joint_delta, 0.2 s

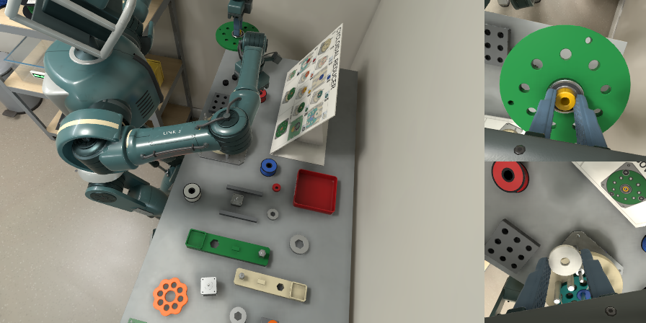R joints 101 5 -93 83 -78 90 42, 435 54 147, -1 -1 -100, 59 -81 0, 39. L joints 125 66 -111 106 106 -96 20, 416 333 205, 0 0 -100, 33 94 0, 23. Torso joints 373. Base. Camera 330 -622 883, 7 50 -86, 100 -8 3

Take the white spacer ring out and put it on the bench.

R469433478378478480493496 L501500501500501499500491 B500500500
